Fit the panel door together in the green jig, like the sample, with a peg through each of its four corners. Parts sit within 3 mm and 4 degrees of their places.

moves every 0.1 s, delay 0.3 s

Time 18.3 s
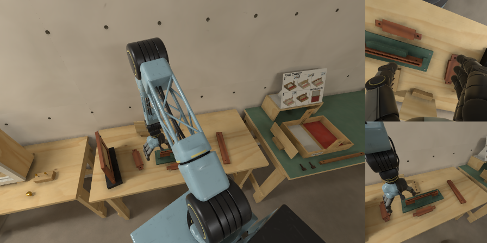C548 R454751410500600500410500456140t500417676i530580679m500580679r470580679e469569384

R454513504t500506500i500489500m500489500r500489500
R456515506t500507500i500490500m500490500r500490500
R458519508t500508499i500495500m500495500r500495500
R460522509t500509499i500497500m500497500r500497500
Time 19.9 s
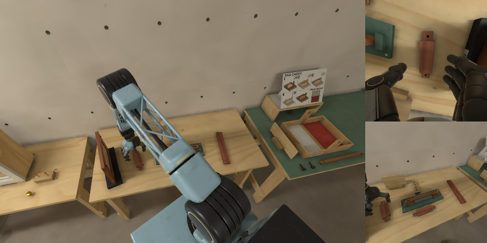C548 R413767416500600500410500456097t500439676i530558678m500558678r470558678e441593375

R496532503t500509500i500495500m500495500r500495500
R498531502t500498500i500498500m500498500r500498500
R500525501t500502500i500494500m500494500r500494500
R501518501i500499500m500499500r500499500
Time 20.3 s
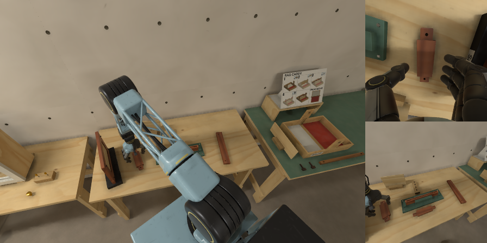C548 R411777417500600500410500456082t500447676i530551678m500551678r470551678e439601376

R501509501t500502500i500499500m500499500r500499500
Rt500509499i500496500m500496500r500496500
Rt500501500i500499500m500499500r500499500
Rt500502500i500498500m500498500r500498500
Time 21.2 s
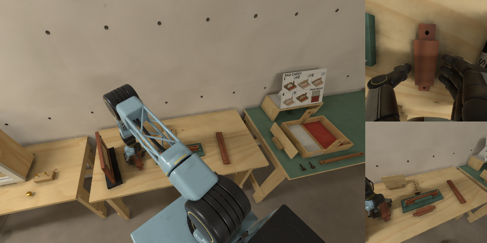C548 R411786417500600500410500456071t500452676i530546678m500546678r470546678e439612378

R500502500
R500502500
R499503500
R500504500
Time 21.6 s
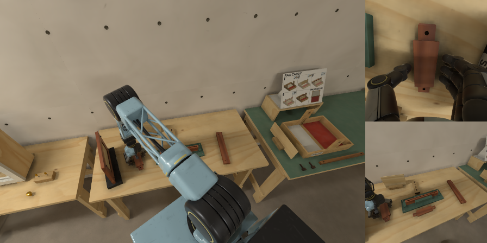C548 R411788417500600500410500456072t500452676i530546678m500546678r470546678e439613378

R500503500
R500500500
hold
hold
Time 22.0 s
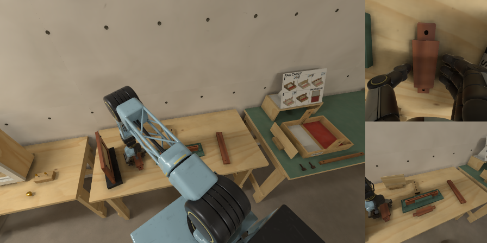C548 R411789417500600500410500456072t500452676i530546678m500546678r470546678e439614378

R501500499
hold
hold
R502499500t500501500i500499500m500499500r500499500
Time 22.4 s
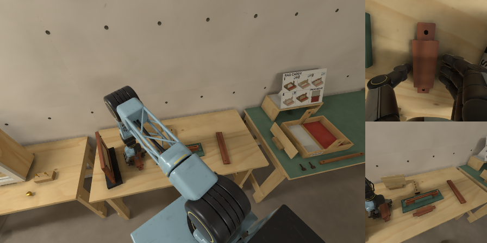C548 R410789417500600500410500456072t500452676i530547678m500547678r470547678e439614378

R503498500t500505500i500495500m500495500r500495500
hold
Rt500505500i500495500m500495500r500495500
Rt500505500i500495500m500495500r500495500
Rt500505500i500495500m500495500r500495500
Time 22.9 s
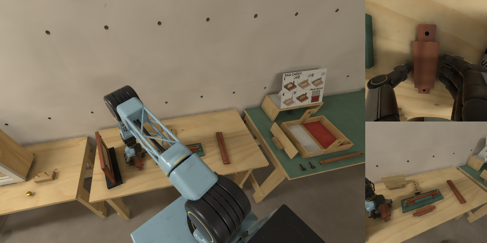C548 R411788417500600500410500456070t500452676i530546678m500546678r470546678e439614378

Rt500505500i500495500m500495500r500495500
Rt500505500i500495500m500495500r500495500
Rt500505500i500495500m500495500r500495500
Rt500501500i500499500m500499500r500499500
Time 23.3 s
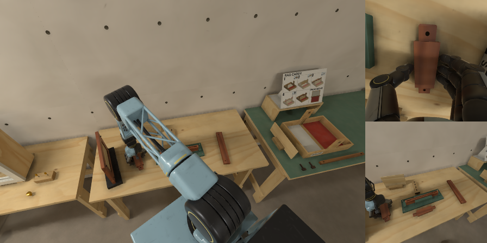C548 R411788417500600500410500456059t500458676i530540678m500540678r470540678e439613378

Rt500509498i500496499m500496499r500496499
Rt500517495i500493498m500493498r500493498
Rt500523493i500489497m500489497r500489497
hold
Ri500488498m500488498r500488498e506499505
hold
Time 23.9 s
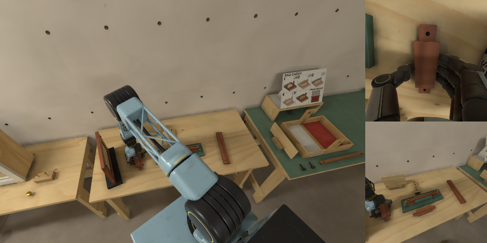C548 R411788417500600500410500456052t500461676i530536678m500536678r470536678e439613378

R501498501e508498506
R500490500
R501480500
R503468501
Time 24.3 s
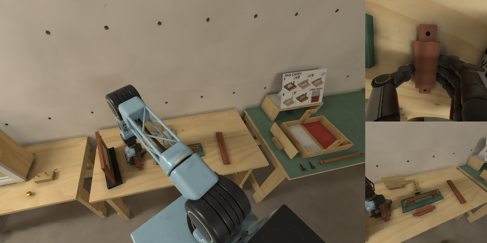C548 R411788417500600500410500456051t500462675i530536678m500536678r470536678e440614380

R505463500
R508463501500507500500
R512468500501514501500
R515474500502518501500
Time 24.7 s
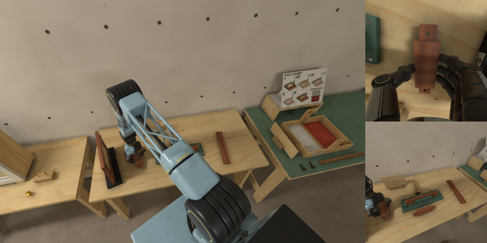C548 R412780417500600500410500456051t500462675i530536678m500536678r470536678e443606380

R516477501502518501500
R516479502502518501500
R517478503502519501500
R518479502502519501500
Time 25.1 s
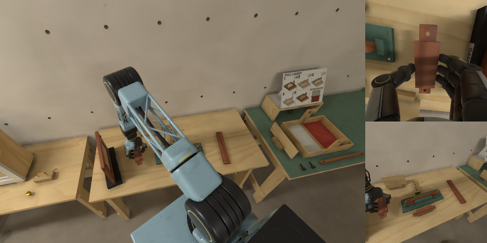C548 R416767418499600503404499471051t500462675i530536678m500536678r470536678e445592378

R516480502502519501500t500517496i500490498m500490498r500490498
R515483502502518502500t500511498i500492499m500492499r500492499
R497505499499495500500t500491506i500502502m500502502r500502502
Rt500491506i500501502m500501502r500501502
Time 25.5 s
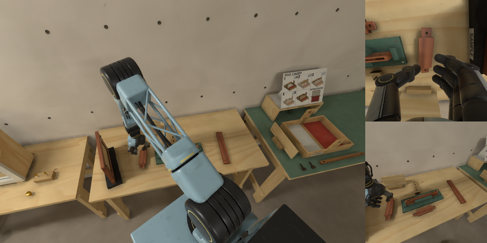C548 R423758419498600506400498498025t500478671i530526676m500526676r470526676e447582376

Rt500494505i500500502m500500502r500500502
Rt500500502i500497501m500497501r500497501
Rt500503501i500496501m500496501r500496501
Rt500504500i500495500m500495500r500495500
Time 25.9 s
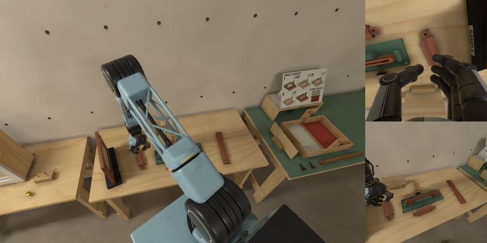C548 R424757418497600506400497501022t500479674i530524677m500524677r470524677e448581376

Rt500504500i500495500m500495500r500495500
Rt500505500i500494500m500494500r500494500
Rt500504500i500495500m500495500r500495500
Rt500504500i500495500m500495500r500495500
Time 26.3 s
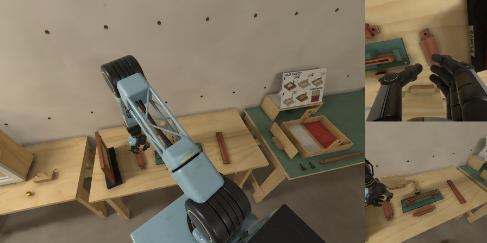C548 R424757418497600506400497500017t500480676i530520678m500520678r470520678e448581376

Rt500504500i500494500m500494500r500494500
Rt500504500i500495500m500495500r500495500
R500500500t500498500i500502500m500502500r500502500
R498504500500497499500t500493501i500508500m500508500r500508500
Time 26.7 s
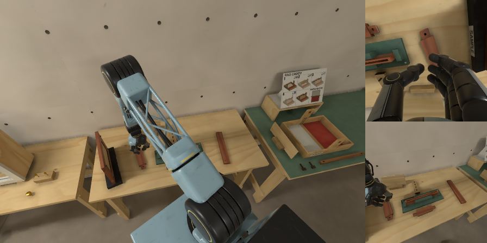C548 R424757418497600506400497500007t500484676i530514678m500514678r470514678e448581376

R495509500500493499500t500489500i500512500m500512500r500512500
R492514500499488499500t500488500i500512500m500512500r500512500
R490518501498485499500t500488500i500512500m500512500r500512500
R490521501498484498500t500487500i500512500m500512500r500512500
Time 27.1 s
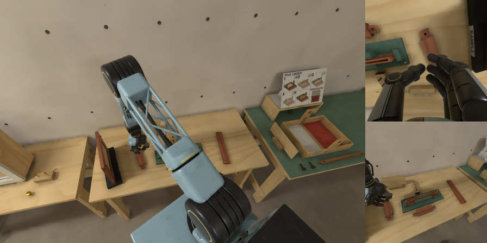C548 R424758419498600506400498499005t500485676i530513678m500513678r470513678e448582376

R489521501498484498500t500487500i500512500m500512500r500512500
R489520500498483499500t500487500i500512500m500512500r500512500
R491521501498484499500t500487500i500512500m500512500r500512500
R495522501499490500500t500488500i500512500m500512500r500512500
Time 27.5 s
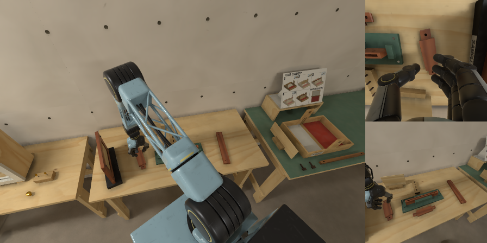C548 R420765419499600503402500480033t500471676i530527678m500527678r470527678e446589378

R497523500500496500500t500489500i500510500m500510500r500510500
R498524499i500507500m500507500r500507500
R499524499
R500520500
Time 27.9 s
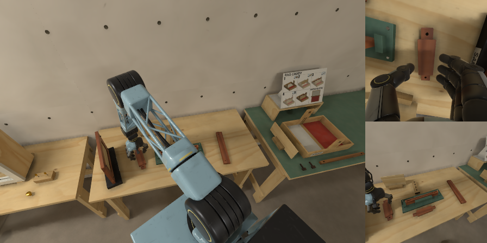C548 R416774419500600500408501460061t500457676i530541678m500541678r470541678e446599381

R500514501
R501507500
hold
R500500500
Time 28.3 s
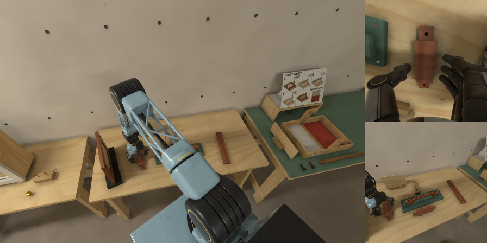C548 R416783419501600501409501459074t500450676i530548678m500548678r470548678e445608382

hold
hold
R500500500
R500501500
R500503499
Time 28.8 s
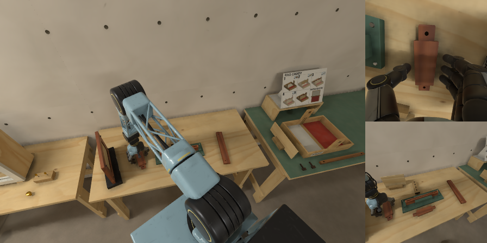C548 R416785419500600501409501459075t500450676i530548678m500548678r470548678e445610383

R501504499499499500500
R501505499
R501505499
R500504498
R499503499
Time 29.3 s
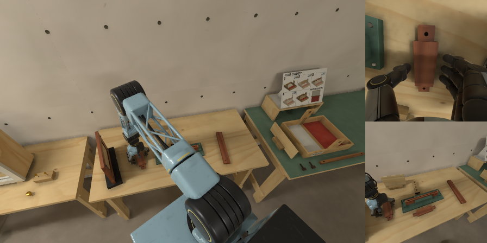C548 R416786418500600500409500459075t500450676i530548678m500548678r470548678e445611383

hold
R500501500
hold
hold
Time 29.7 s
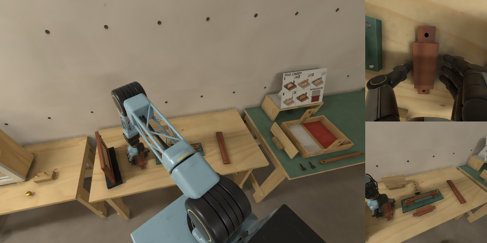C548 R416788418500600500409500458075t500450676i530548678m500548678r470548678e445612383

R501501500t500503500i500497500m500497500r500497500
Rt500505500i500495500m500495500r500495500
hold
Rt500505500i500495500m500495500r500495500
Rt500505500i500495500m500495500r500495500
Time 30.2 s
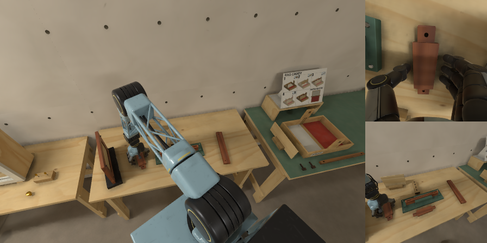C548 R416788418500600500409500458074t500451676i530547678m500547678r470547678e445612384

Rt500505500i500495500m500495500r500495500
Rt500505500i500495500m500495500r500495500
Rt500500499i500495500m500495500r500495500
Rt500499500i500495500m500495500r500495500
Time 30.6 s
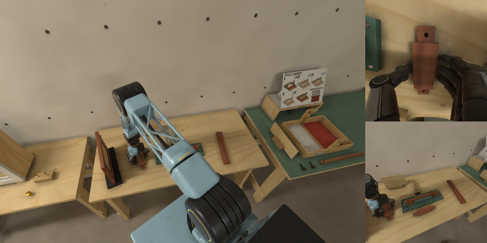C548 R416788418500600500409500458063t500456676i530542678m500542678r470542678e445612384

Ri500495500m500495500r500495500
R502501500t500499500i500494500m500494500r500495500
Ri500494500m500494500r500494500
Ri500494500m500494500r500494500
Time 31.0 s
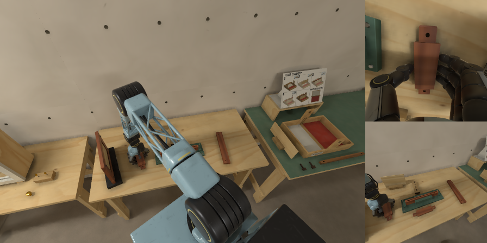C548 R416788418500600500409500458057t500458676i530537678m500537678r470537678e445612384

Ri500499500m500499500r500494500
Rt500505499i500498499m500498499r500498499
Rt500514497i500495498m500495498r500495498
Rt500522495i500490497m500490497r500491497
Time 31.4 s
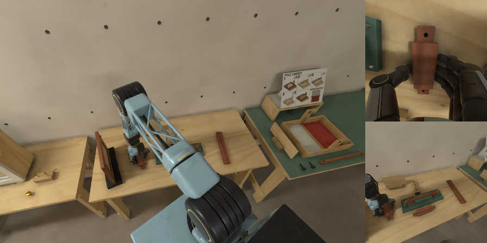C548 R416788418500600500409500458054t500456676i530533679m500533679r470533679e445612384

Rt500523494i500489497m500489497r500489497
R500500500t500522495i500488497
Rm500488497
hold
R500498500
R500494500
R499490500
R499488500
R500487500
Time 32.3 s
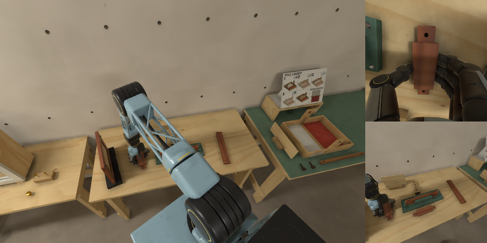C548 R416788418500600500409500458051t500459675i530532678m500532678r470532678e445612383

R500488500
R500490500
R500493500
R500495500
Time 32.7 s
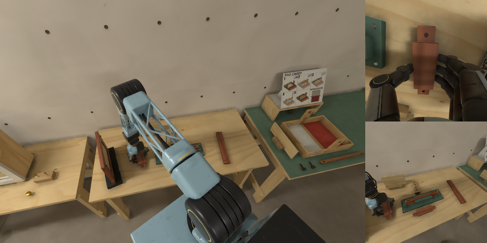C548 R416783418500600500409500458051t500459675i530532678m500532678r470532678e445608383

R500498500
hold
hold
R501493500
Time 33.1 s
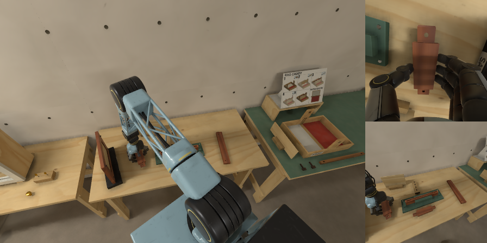C548 R416780418500600500409500458051t500459675i530532678m500532678r470532678e446605382

R501485500
R503476501500501500500e502479496
R505473501500503500500
R507473502501508501500
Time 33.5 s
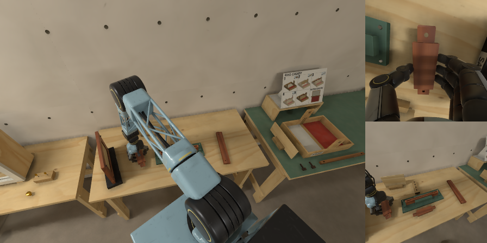C548 R416779418500600500409500458051t500459675i530532678m500532678r470532678e446604382

R510477502502513501500
R513480501502515501500
R513481500501516501500
R514481501502516501500
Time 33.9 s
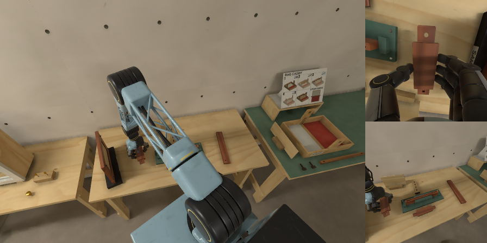C548 R418768419499600501406500466051t500459675i530532678m500532678r470532678e447594381

R514481501502516501500
R513481501502516501500
R513482501502516501500
R512484501502516501500
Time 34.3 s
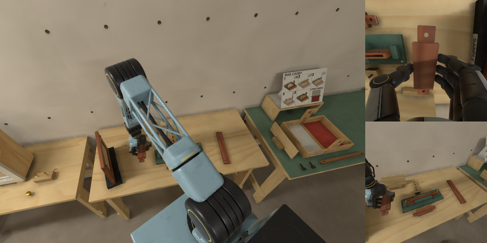C548 R424760419498600505401499488051t500459675i530532678m500532678r470532678e449585378

R512486501502516501500
R512489501503515503500
R510491501504515505500
R510493501504514505500
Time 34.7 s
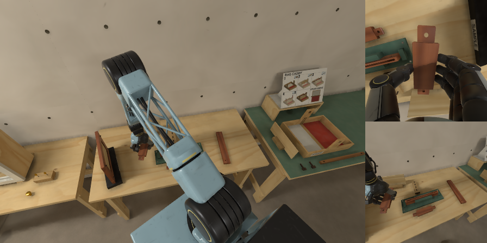C548 R429753420497600508401497511051t500459675i530532678m500532678r470532678e450577376

R509495501504514505500
R508495500504514506500
R508495500505514506500
R509495500505514506500
